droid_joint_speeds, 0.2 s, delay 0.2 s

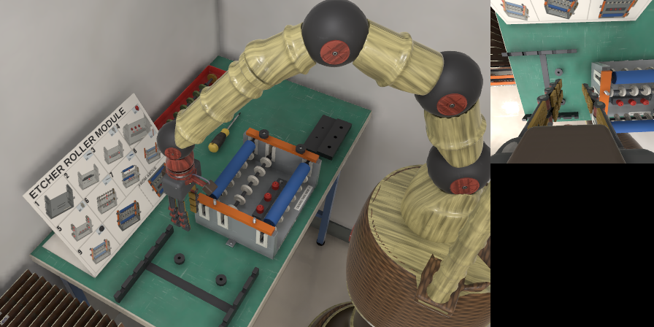R joints -23 22 33 84 -1 40 24, 579 230 152, 0 -1 -100, -1 -100 1, 44. Torso joints 361. Base. Camera 95 818 1232, 31 -57 -76, -88 -48 0

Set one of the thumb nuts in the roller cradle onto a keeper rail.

[-0.07, 0.20, 0.04, -0.12, -0.04, -0.12, -0.63, 0.67, 0.000, 0.000, 0.000, 0.00]
